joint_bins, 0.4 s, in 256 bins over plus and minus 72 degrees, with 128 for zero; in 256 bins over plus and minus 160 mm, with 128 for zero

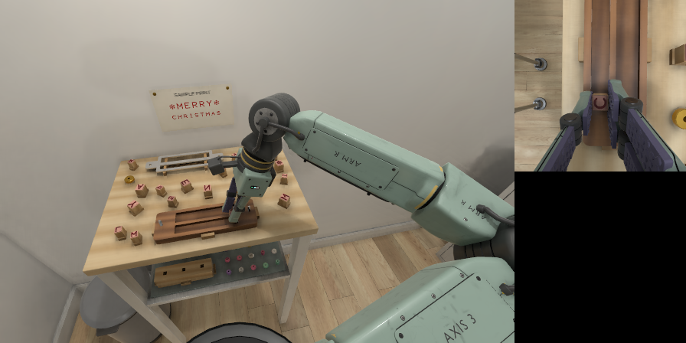R joints 83 96 -72 128 -60 85 -42, 564 -25 50, -1 34 -94, 100 2 0, 15. Torso joints 579. Base. Camera 237 -16 474, 72 -14 -68, -19 -98 0

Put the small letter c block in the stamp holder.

128 127 127 128 127 127 128 26 128 128 128 128
